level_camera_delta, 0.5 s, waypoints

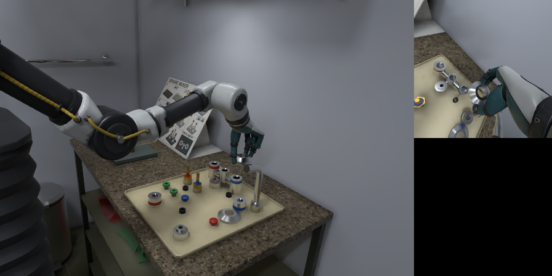R 126 359 807, 0 100 0, 66 0 75, 59, tips 15 9 124, 24 83 126, 6 84 125, -10 42 56, -22 42 51. Base. Camera 512, 2 36 93, 100 -5 0

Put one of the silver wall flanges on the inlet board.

R500501500500500500485t501511499i499494499m500495499r500500501l500500500 B500500547
